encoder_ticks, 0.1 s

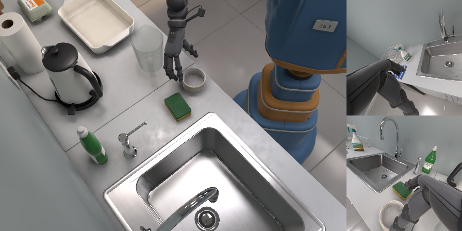R joints 97 147 -118 134 88 -31 15, 205 -479 984, 22 41 -89, 89 -46 0, 96, tips 17 -13 122, 29 106 123, 6 107 125, -18 107 121. L joints 121 13 -85 105 -97 95 -88, 431 -22 1259, 0 0 -100, -100 0 0, 96, tips 17 13 122, 29 -106 123, 6 -107 125, -18 -107 121. Torso joints 425. Camera 872 -413 1910, -45 -9 -89, -11 99 -4
3147,3716,711,3570,3050,1697,2221,96,17,-13,122,29,106,123,6,107,125,-18,107,121,3427,2194,1080,3244,939,3130,1041,96,17,13,122,29,-106,123,6,-107,125,-18,-107,121,425

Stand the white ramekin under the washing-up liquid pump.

3101,3714,659,3549,3099,1785,2171,96,17,-13,122,29,106,124,6,107,125,-18,107,121,3424,2195,1078,3246,936,3128,1043,96,17,13,122,29,-106,123,6,-107,125,-18,-107,121,428
